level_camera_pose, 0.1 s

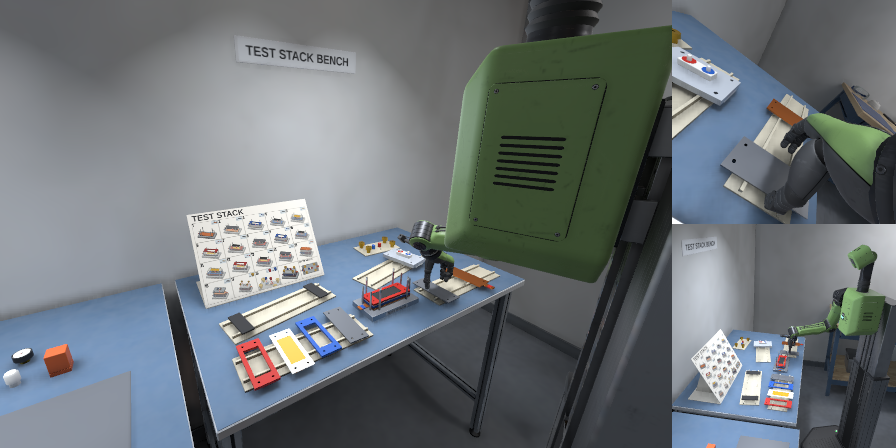R 336 508 901, 3 100 2, 83 -4 56, 69, tips 15 5 124, 24 89 125, 7 88 125, -10 40 66. Base. Camera 559, 0 32 95, 100 -1 0
R584627475503600502583496556069t500500500i500500500m500500500r500500500 B500500500

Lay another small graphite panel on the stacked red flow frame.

R584628476503600502583497556069
